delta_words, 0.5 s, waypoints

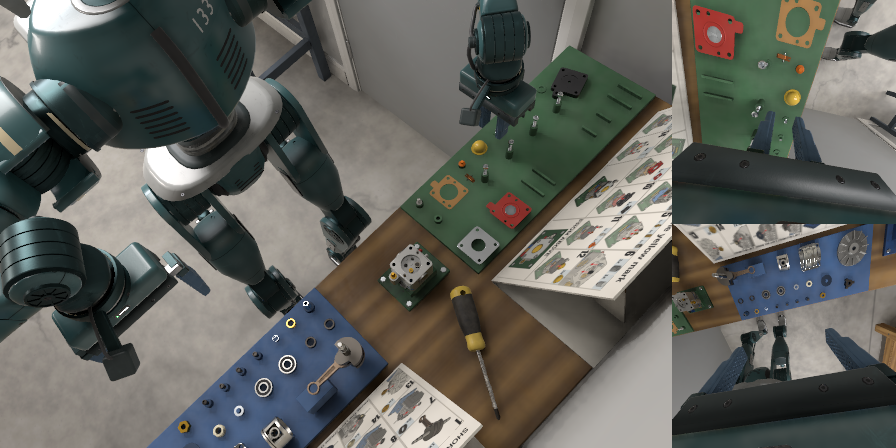R -333 590 162, 0 100 0, -74 0 -67, 110. L 102 819 531, 0 100 0, -68 0 74, 26. Base. Camera 888, -18 89 41, 98 20 0

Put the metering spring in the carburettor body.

R right 0 L right 13 down 30 away 24 tipaway 0 B500500500
